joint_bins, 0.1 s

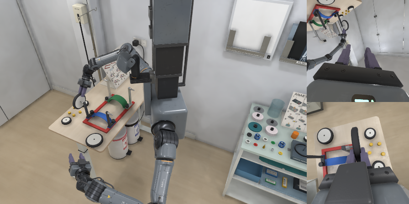R joints -47 118 18 78 -19 46 73, 579 -485 1096, 38 52 -76, 80 -60 0, 20. L joints 23 58 -9 113 -49 25 35, 515 200 1220, 37 -92 -16, 85 26 45, 44. Torso joints 480. Base. Camera 198 965 2228, -10 -75 -66, -99 14 -1

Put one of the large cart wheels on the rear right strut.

130 127 127 130 127 127 128 2 128 128 128 128 128 128 128 119 128 128 128 128
